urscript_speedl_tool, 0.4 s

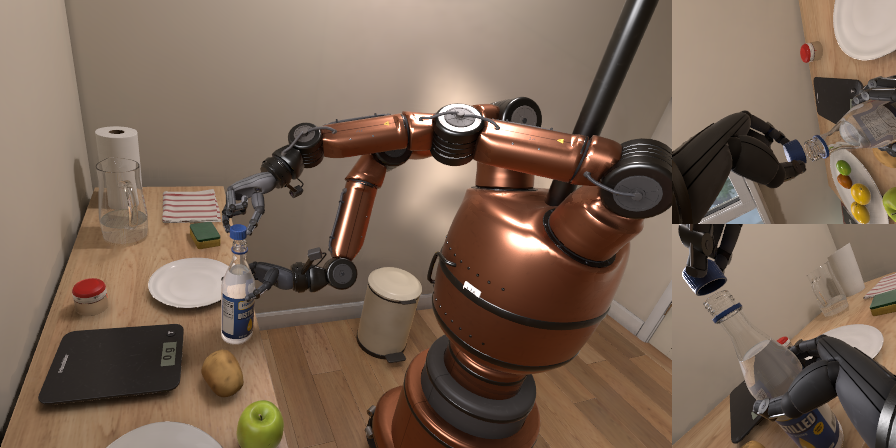R -126 526 678, -65 13 -75, -76 0 65, 59, tips 13 3 104, 18 75 105, 3 75 105, -10 75 102. L -129 393 685, 1 65 -76, 100 0 1, 14, tips 13 -21 104, 13 -58 105, 5 -38 52, -8 -36 47. Camera 650, 6 46 88, 99 -13 0

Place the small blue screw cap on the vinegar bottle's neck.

speedl(in_tool([0.000, 0.000, 0.000, 0.00, 0.00, 0.00]), a=5) # right
rq_move(121) # right
set_thumb([0.005, 0.049, -0.022]) # right
set_index([-0.002, -0.033, -0.007]) # right
set_middle([0.000, -0.022, -0.003]) # right
set_ring([0.000, -0.009, 0.000]) # right
speedl(in_tool([0.005, 0.000, -0.001, -0.03, 0.01, -0.03]), a=5) # left
rq_move(255) # left
set_thumb([0.000, 0.000, 0.000]) # left
set_index([0.000, 0.000, 0.000]) # left
set_middle([0.000, 0.000, 0.000]) # left
set_ring([0.000, 0.000, 0.000]) # left
